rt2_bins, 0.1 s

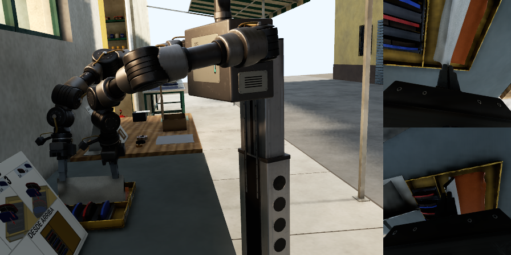R 669 -70 108, 10 24 -96, -36 -89 -26, 2. L 503 3 108, -10 -24 -97, -35 -90 26, 2. Base. Camera 710 1138 480, -40 -90 -20, -91 42 -6

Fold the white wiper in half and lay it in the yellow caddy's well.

0 124 118 121 128 128 128 245 124 118 121 128 128 128 245 128 128 128
